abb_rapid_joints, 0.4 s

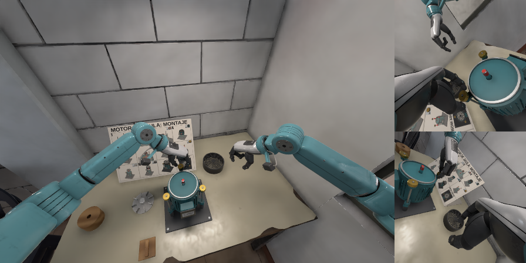R joints 46 50 -44 115 60 -68 8, 469 -188 987, 0 1 -100, 75 66 0, 23, tips 15 20 124, 15 73 126, 6 43 74. L joints 54 25 -51 90 71 -74 -32, 486 58 956, 0 0 -100, -19 98 0, 10, tips 3 -31 124, 27 -67 125, 7 -45 70. Torso joints 365. Base. Camera 135 -3 1432, 77 -3 -63, -4 -100 0
T_ROB_R: MoveAbsJ [45.8,50.0,-44.3,114.9,59.8,-68.4,8.3], vmax, fine, tool0;
T_ROB_R: g_MoveTo 23.1;
T_ROB_R: Set_thumb [14.9,20.2,124.1];
T_ROB_R: Set_index [15.4,73.3,125.6];
T_ROB_R: Set_middle [5.9,43.3,74.0];
T_ROB_L: MoveAbsJ [54.1,24.6,-50.6,89.7,71.5,-73.8,-32.3], vmax, fine, tool0;
T_ROB_L: g_MoveTo 10.3;
T_ROB_L: Set_thumb [2.9,-30.6,123.9];
T_ROB_L: Set_index [26.9,-66.8,125.5];
T_ROB_L: Set_middle [6.8,-44.8,70.5];
Set_torso [365.1];
Set_base [0.0,0.0,0.0];

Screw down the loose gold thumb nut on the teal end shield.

T_ROB_R: g_MoveTo 22.9;
T_ROB_R: Set_thumb [15.0,20.0,124.1];
T_ROB_R: Set_index [15.3,73.3,125.6];
T_ROB_R: Set_middle [5.8,43.3,74.2];
T_ROB_L: g_MoveTo 5.1;
T_ROB_L: Set_thumb [15.6,-35.5,122.4];
T_ROB_L: Set_index [15.8,-61.3,124.0];
T_ROB_L: Set_middle [6.8,-44.8,70.6];
Set_base [0.0,-0.1,0.0];
